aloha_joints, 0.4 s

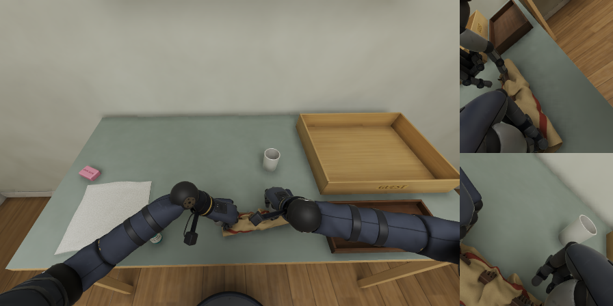R joints 43 49 -83 126 13 -72 75, 414 -132 60, 0 1 -100, 99 16 0, 14, tips 15 26 125, 15 68 125, 6 43 74, -10 40 66, -21 39 59. L joints 20 26 -50 107 -127 69 144, 373 12 23, 0 0 -100, -6 100 0, 0, tips 8 -49 123, 18 -43 123, 6 -44 71, -10 -40 62, -21 -40 56. Torso joints 805. Base. Head 0 49. Camera 128 0 674, 66 0 -75, 0 -100 0
[0.348, 0.451, -0.864, 1.872, -2.212, 1.205, 2.508, 0.00, 0.008, -0.049, 0.123, 0.018, -0.043, 0.123, 0.006, -0.044, 0.071, -0.010, -0.040, 0.062, -0.021, -0.040, 0.056, 0.747, 0.854, -1.444, 2.198, 0.220, -1.261, 1.313, 0.15, 0.015, 0.026, 0.125, 0.015, 0.068, 0.125, 0.006, 0.043, 0.074, -0.010, 0.040, 0.066, -0.021, 0.039, 0.059, 0.805, 0.000, 0.000, 0.000, -0.001, 0.850]

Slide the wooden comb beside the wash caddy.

[0.338, 0.446, -0.869, 1.842, -2.216, 1.180, 2.485, 0.00, 0.017, -0.066, 0.116, 0.021, -0.029, 0.116, 0.006, -0.045, 0.068, -0.010, -0.040, 0.058, -0.021, -0.040, 0.053, 0.741, 0.851, -1.446, 2.187, 0.213, -1.251, 1.312, 0.15, 0.015, 0.027, 0.125, 0.015, 0.068, 0.125, 0.006, 0.043, 0.074, -0.010, 0.040, 0.066, -0.021, 0.039, 0.058, 0.805, 0.000, 0.000, 0.001, 0.000, 0.850]
